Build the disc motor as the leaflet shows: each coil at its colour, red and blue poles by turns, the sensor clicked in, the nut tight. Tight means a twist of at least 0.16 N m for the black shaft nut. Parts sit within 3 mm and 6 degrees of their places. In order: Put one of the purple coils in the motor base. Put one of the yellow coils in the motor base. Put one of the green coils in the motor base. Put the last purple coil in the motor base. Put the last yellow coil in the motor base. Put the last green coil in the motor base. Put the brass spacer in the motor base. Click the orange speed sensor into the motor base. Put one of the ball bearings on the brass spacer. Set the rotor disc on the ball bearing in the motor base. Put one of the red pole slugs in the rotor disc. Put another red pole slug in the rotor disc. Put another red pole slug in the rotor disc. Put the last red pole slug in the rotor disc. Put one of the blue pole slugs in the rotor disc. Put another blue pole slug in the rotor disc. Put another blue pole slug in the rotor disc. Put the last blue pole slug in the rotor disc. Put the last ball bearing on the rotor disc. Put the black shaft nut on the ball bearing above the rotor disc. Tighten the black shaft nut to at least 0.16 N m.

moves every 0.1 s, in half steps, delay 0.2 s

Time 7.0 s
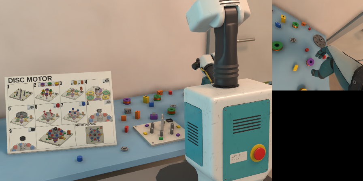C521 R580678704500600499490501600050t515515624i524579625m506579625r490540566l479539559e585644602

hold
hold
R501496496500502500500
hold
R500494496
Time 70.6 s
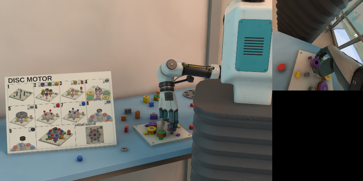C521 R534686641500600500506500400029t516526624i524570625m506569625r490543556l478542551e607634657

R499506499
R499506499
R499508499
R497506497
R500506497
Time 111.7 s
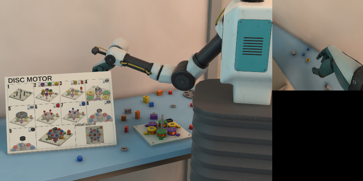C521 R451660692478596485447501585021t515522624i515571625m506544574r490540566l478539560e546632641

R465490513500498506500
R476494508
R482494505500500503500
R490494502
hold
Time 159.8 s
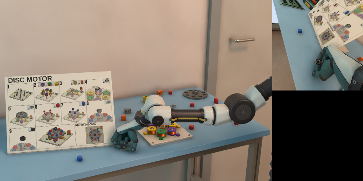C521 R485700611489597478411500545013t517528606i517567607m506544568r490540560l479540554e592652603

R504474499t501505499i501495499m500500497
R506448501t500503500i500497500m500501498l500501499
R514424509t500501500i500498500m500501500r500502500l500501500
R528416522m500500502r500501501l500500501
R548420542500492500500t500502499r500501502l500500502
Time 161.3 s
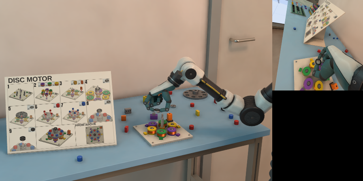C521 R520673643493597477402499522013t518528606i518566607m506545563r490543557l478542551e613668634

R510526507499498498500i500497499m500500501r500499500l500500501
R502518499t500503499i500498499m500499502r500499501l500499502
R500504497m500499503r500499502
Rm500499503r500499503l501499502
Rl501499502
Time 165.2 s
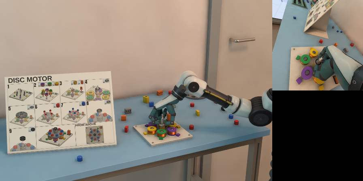C521 R525691647497597475402502520013t518528606i517567607m506544567r490542560l479540554e624671641

R502508499
R502504499
R502500499
hold
Rt500504498i501497499r500500499
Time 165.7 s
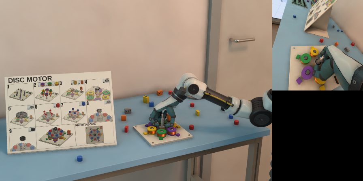C521 R525693647497597475402502520013t518528606i517566607m506544567r490542560l479540554e625672641

Rt500505498i501496499m500500499l500501499
Rt500502499i500498500l500500499
Rt500500501i499500500m500500501r500500501l500500501
Rt500498500i500502500m500500501r500500501l500499501
Rt500497501i500503500
hold
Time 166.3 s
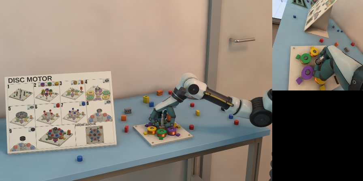C521 R525693647497597475402502520013t518527607i517567607m506544567r490542560l478540554e625672641

Rt499498500
Ri499502500
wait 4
Ri499501501
hold
hold
R502488499
R502478499
R500472497m500500502r500500501l501500501
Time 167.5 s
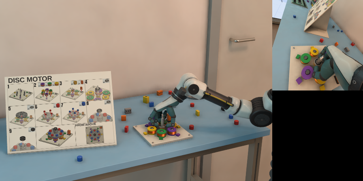C521 R525693647497597475402502520018t517524607i517570607m506544567r490542560l478540555e625672641

R502472496i500499500m500500504r500499503l501500502
R500472497m500500505r500499504l500500503
R502472499m500500505r500498503
R502472499r500500502l500500502
R503472498i500501500r500500502
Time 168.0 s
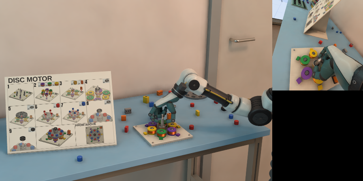C521 R525688647497597475402502520018t517524607i517570608m506544571r490541563l478540556e623671642

R500470497l501500501
R500468497l501500501
R502464499
R502460499
R502458499
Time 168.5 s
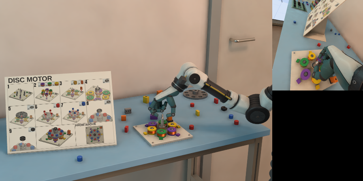C521 R525681647497597475402502520018t517524607i517570608m506544574r490540566l479540559e621669643

R500460497
R502476496
hold
R502496499
hold
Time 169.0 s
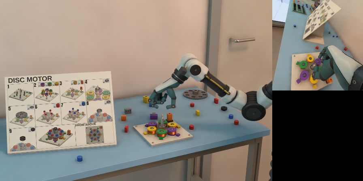C521 R525672647497597475402502520018t517524607i517570608m506544574r490540566l479540559e618667644

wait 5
Rt500499501i500501502m500500501
Rt501494509i500508511m499501512
Rt501482516i501521517m498514535
Rt501472516i504530514m499536547
Rt499471508i506525505m501557538
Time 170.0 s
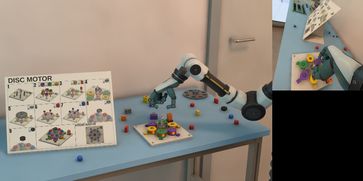C521 R525672647497597475402502520021t517522609i517573611m506544576r490540566l479540559e618667644

Ri506513500m502545518
Rt498492499i504505499m502528503
Rt498496499m501513499
hold
Rm500504500
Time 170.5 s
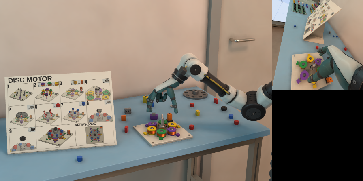C521 R525672647497597475402502520096t517489623i523605624m506599626r490540566l479540559e618667644

hold
R502486503500502500500t500512501i500488501m500487500
R504468512500504497500m500488500
R506474533499510496500t500513501i500487500m500488500
R510504555498516494500t500512500i500489500m500488500
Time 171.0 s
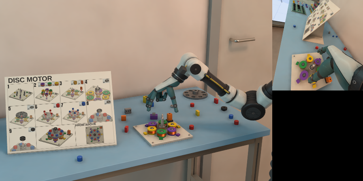C521 R525670648497597475402502521091t515493624i524599626m507600625r490540566l479540559e617666645

R514528571500522493500t500513500i500488500m500488500
R517536581500524493500t500513500i500487500m500488500
R521534584500524493500t500511500i500489500m500489500
R522526578500522493500t500504500i500499500m500498500
R519520568501520494500i500497500m500496500
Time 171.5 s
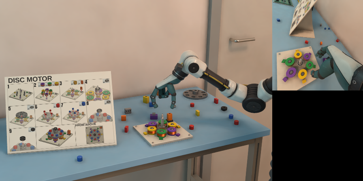C521 R528675666499597474408509537054t515512624i524580625m507582625r490540566l479540559e621663655

R517516561502518496500t500498500i500499500m500499500
R522514561500518497500t500503500i500496500m500496500
R523512562502518499500i500498500
R526510573503520498500t500504500i500498500
R532510585503524498500t499500500i499500500
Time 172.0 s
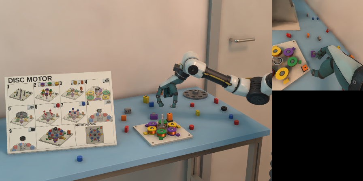C521 R533681684499597474416513553045t515516624i524576625m507576625r490540566l479540559e628658665

R537506592503526498500t500501500i500501500
R540502597503526498500i500501500
R539496595504526499500
R543490593506526501500
R547490589507526500500
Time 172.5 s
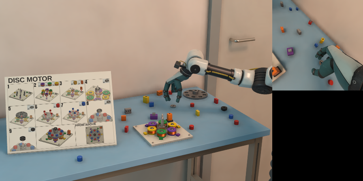C521 R542683709495597477431513571042t515518624i524575625m507575625r490540566l479540559e636651676

R553492587508528497500
R558498584510528493500
R562498579511526492500
R565496576511526492500
R566492573513526491500
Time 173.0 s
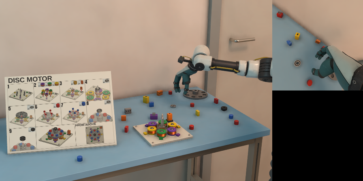C521 R555683734494599486451509587042t515519624i524575625m507575625r490540566l479540559e644641684

R562488569513524491500
R554484557513520493500
R546484546509516496500
R536486536508514497500
R525488524505510496500
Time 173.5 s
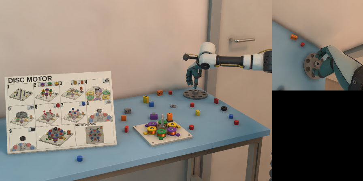C521 R571681753499600497471502596042t515519624i524575625m507575625r490540566l479540559e650633689

R513494508503504498500
hold
hold
R502494496
hold
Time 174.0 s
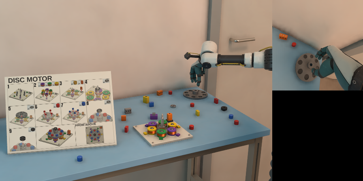C521 R575680758500600500477500597042t515519624i524575625m507575625r490540566l479540559e651631690

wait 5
R502514496
R500532497
R500540497498500501500
R500538497
R502534496
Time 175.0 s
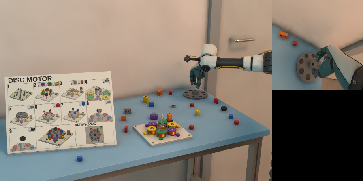C521 R575685758500600500477500597042t515519624i524575625m507575625r490540566l479540559e650634688

R502528496
R503514498
hold
hold
Rt500506500i500494500m500494500
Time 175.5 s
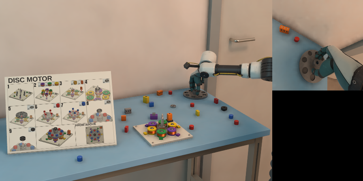C521 R574693758500600500477500597042t515519624i524575625m507575625r490540566l479540559e647641685

Rt500512500i500488500m500488500
Rt500509500i500491500m500491500
Rt500507499i500496499m500497499
Rt501516495i499494498m499494497r500500497l500500498
Rt502526491i498489496m499489495
Rt503526490i498488496m499487495r500500497l501500497
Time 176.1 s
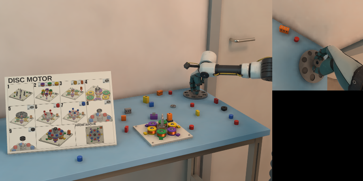C521 R574692758500600500477500597025t515527625i524567625m507567625r490540566l479540559e647641685

Rt503525491i498486496m500486495r500500497
Rl501501498
Rr500500497l500500498
Rr500500497l500500498
hold
Rr500501497l500501498
R502494496
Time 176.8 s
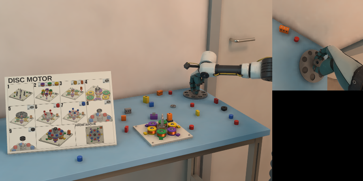C521 R575693758500600500477500597022t515529624i523566625m507566625r490540560l479540554e647641685

hold
Rr500501499l500501498
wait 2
R502464496r499501499
R499434491
R490408475
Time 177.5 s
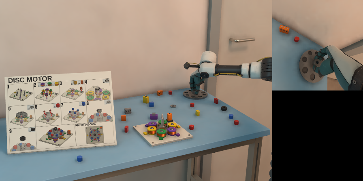C521 R574692757500600499477501597022t515529624i523566625m507566625r490542557l478542551e647641685

R478406456
R464416437500498500500
R451438419500496500500
R445458411500496500500
R442468406498496501500
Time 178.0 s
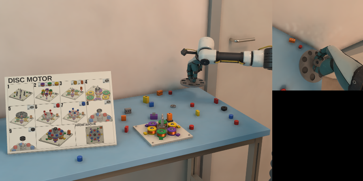C521 R568672747500600500476500597022t515529624i523566625m507566625r490542556l478542551e650630690

R442472406498496501500
R441472409500496500500t502526490r500501500
R442472406500496500500
R442474406500496500500
R443474408500496500500
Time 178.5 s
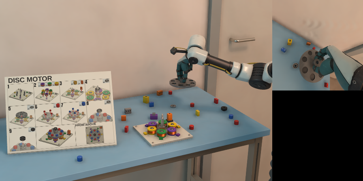C521 R552665723499600500472500596022t515529624i523566625m507566625r490543556l478542551e634646678

R443472408
R443472408500496500500
R443474408
R442474406500496500500
R443472408500496500500
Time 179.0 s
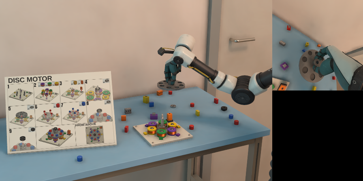C521 R536659698500600500469500595022t515529624i523566625m507566625r490543556l478542551e610654656

R442472406500496500500
R442472406500496500500
R442472406500496500500
R443472408
R444474410501496502500
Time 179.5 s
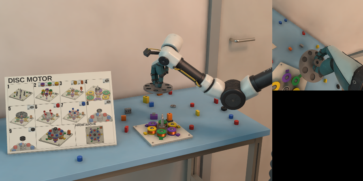C521 R520653674500600500466500594022t515529624i523566625m507566625r490543556l478542551e593650633

R443474408
R445472407500496500500
R445472411500496500500
R450474418
R455476424500496503500
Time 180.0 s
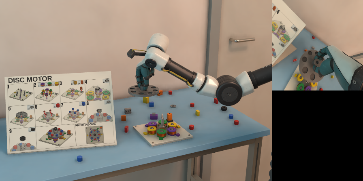C521 R504647649500600500463500593022t515529624i523566625m507566625r490543556l478542551e583638614

R467480440t501525491
R474484454
R482488469
R488488477
R490490480500498500500
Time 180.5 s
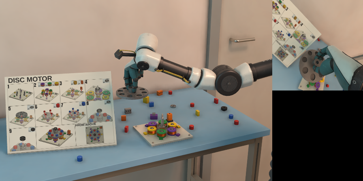C521 R493643633500600500461500592022t515529624i523566625m507566625r490543556l478542551e578624604

R493490480
R498492487
R501494494
hold
hold
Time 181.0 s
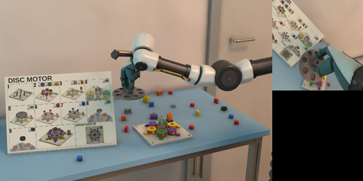C521 R491642629500600500461500592022t514529624i523566625m507566625r490543556l478542551e577619602

hold
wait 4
B496502495
B485507482
B471513466
B461518454
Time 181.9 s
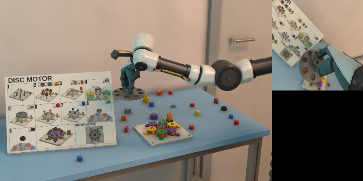C521 R491642630500600500461500592022t514529624i523566625m507566625r490543556l478542551e578619602

B458520450
R507494496 B463517457
B475511471
Rt503525490m499486494 B491504488
hold
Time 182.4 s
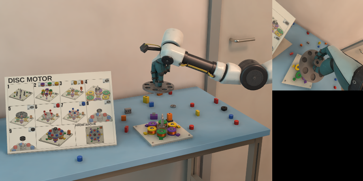C521 R523641645499600500476499597022t514529624i523566625m507566625r490543556l478542551e603619604

hold
hold
hold
hold
hold
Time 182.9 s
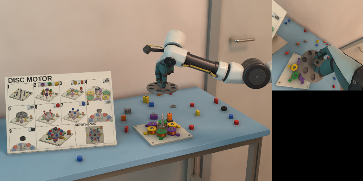C521 R524643649500600500478500597022t515529624i523566625m506566625r490543556l478542551e605619605

hold
hold
hold
hold
R504494496
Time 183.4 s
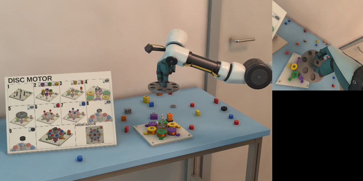C521 R525642648500600500478500597022t515529624i523566625m506566625r490543556l478542551e606619605

hold
hold
hold
hold
R503494497500488500500
R503496497500474500500
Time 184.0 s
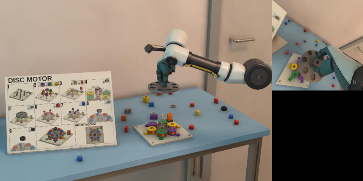C521 R525642648500600500478500597022t515529624i523566625m506566625r490543556l478542551e606619605

R504500496500458500500
R503500497500448500500
R503502497500442500500
R503504497501440501500
R501510496501440501500
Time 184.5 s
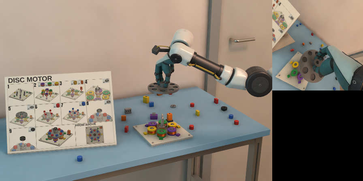C521 R525643647500600500451500587022t515529624i523566625m506566625r490543556l478542551e608627606

R501520496500444500500
R501548496500464500500
R503576497500486500500
R503582497
R503570497
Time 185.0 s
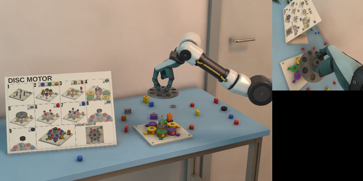C521 R525650647500600500416500554022t515529624i523566625m506566625r490543556l478542551e613638610

R503552497
R503536497
R501516499
hold
hold
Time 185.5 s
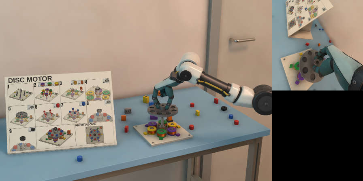C521 R525668647500600500415500553022t515529624i523566625m506566625r490543556l478542551e617646609

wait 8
R501496496
R501500496
R500504497
R501506499
R501504499
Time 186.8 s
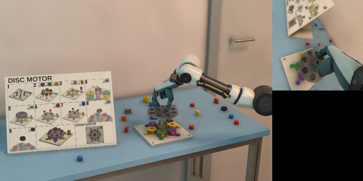C521 R525670647500600500415500553022t515529624i523566625m506566625r490543556l478542551e618647609

R503506497
R503504497
R503506497
R501506499
R501506499
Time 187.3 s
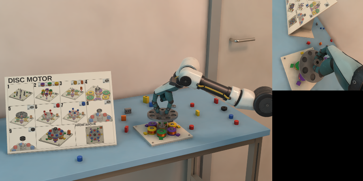C521 R525673647500600500415500553022t515529624i523566625m506566625r490543556l478542551e618648609

R501504499
R503504497
R503506497
R503508497
R503506497t503524492
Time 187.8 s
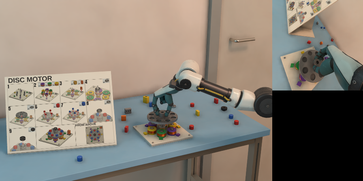C521 R525676647500600500415500553022t515529624i523566625m506566625r490543556l478542551e619648609

R503504497
R503506497
R501506496
R501506496
R503504497
